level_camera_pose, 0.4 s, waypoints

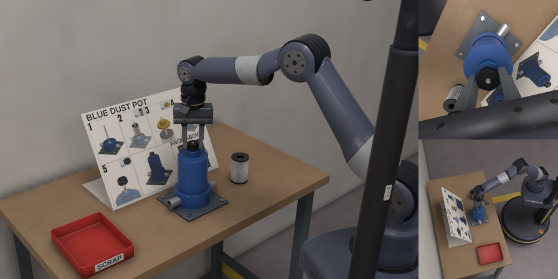R -34 666 1305, 0 100 0, -100 0 -5, 35. Camera 866, 1 45 89, 100 -2 0
R492666576500600500400500495035

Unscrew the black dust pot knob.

R492666577500600500442500419000
